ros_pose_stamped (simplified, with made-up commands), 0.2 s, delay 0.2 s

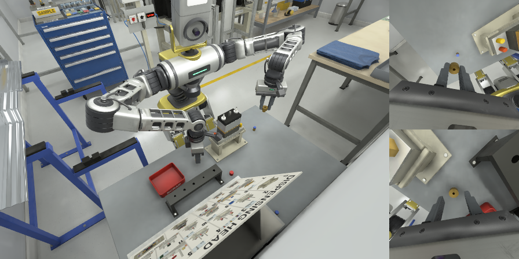R 329 -178 54, 0 0 -100, 86 -51 0, 49. L 364 172 168, 0 0 -100, -71 -71 0, 23. Base. Camera 722 -428 714, -58 36 -73, 57 82 -5
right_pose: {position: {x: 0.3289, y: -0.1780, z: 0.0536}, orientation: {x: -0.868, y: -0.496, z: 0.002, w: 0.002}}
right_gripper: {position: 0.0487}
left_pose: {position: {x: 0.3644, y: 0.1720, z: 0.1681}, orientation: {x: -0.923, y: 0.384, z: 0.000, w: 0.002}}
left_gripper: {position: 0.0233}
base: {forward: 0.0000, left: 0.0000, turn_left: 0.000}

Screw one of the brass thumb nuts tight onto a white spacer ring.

right_pose: {position: {x: 0.3289, y: -0.1780, z: 0.0535}, orientation: {x: -0.868, y: -0.496, z: 0.002, w: 0.002}}
left_pose: {position: {x: 0.3531, y: 0.1188, z: 0.2444}, orientation: {x: -0.923, y: 0.384, z: 0.000, w: 0.001}}
left_gripper: {position: 0.0000}
